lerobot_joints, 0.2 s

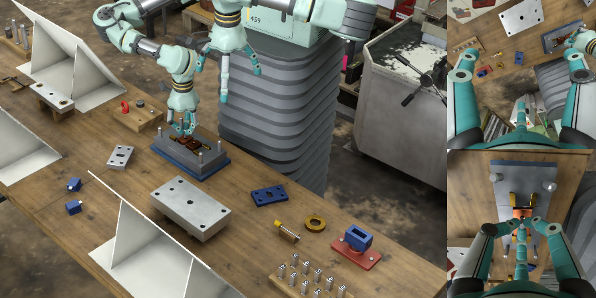R joints 70 36 -95 127 -146 105 97, 356 -126 96, 0 1 -100, -80 60 0, 7, tips 0 -11 147, 11 6 147, -9 6 147. L joints 115 27 -91 94 -109 123 -64, 478 110 430, 0 0 -100, 0 -100 0, 142, tips 0 82 147, 71 -41 147, -71 -41 147. Torso joints 505. Camera 1532 830 1243, -64 -44 -63, -57 82 1
{"right_j1.pos": 70.3, "right_j2.pos": 35.6, "right_j3.pos": -94.8, "right_j4.pos": 126.9, "right_j5.pos": -145.8, "right_j6.pos": 104.6, "right_j7.pos": 97.0, "right_grip.pos": 5, "right_thumb_x.pos": 0.0, "right_thumb_y.pos": -10.9, "right_thumb_z.pos": 147.0, "right_index_x.pos": 11.3, "right_index_y.pos": 5.8, "right_index_z.pos": 147.0, "right_middle_x.pos": -9.3, "right_middle_y.pos": 6.2, "right_middle_z.pos": 146.5, "left_j1.pos": 115.2, "left_j2.pos": 26.9, "left_j3.pos": -90.5, "left_j4.pos": 94.0, "left_j5.pos": -109.4, "left_j6.pos": 122.8, "left_j7.pos": -63.6, "left_grip.pos": 100, "left_thumb_x.pos": 0.0, "left_thumb_y.pos": 82.0, "left_thumb_z.pos": 146.6, "left_index_x.pos": 71.1, "left_index_y.pos": -41.0, "left_index_z.pos": 146.5, "left_middle_x.pos": -71.1, "left_middle_y.pos": -41.0, "left_middle_z.pos": 146.5, "t1.pos": 505.1}

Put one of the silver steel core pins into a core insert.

{"right_j1.pos": 69.9, "right_j2.pos": 35.5, "right_j3.pos": -95.0, "right_j4.pos": 126.6, "right_j5.pos": -146.2, "right_j6.pos": 104.3, "right_j7.pos": 97.0, "right_grip.pos": 0, "right_thumb_x.pos": 0.0, "right_thumb_y.pos": -3.3, "right_thumb_z.pos": 143.4, "right_index_x.pos": 1.3, "right_index_y.pos": 0.8, "right_index_z.pos": 142.0, "right_middle_x.pos": -1.4, "right_middle_y.pos": 1.0, "right_middle_z.pos": 142.5, "left_j1.pos": 115.2, "left_j2.pos": 26.9, "left_j3.pos": -90.5, "left_j4.pos": 94.0, "left_j5.pos": -109.4, "left_j6.pos": 122.8, "left_j7.pos": -63.6, "left_grip.pos": 100, "left_thumb_x.pos": 0.0, "left_thumb_y.pos": 82.0, "left_thumb_z.pos": 146.6, "left_index_x.pos": 71.1, "left_index_y.pos": -41.0, "left_index_z.pos": 146.5, "left_middle_x.pos": -71.1, "left_middle_y.pos": -41.0, "left_middle_z.pos": 146.5, "t1.pos": 505.1}
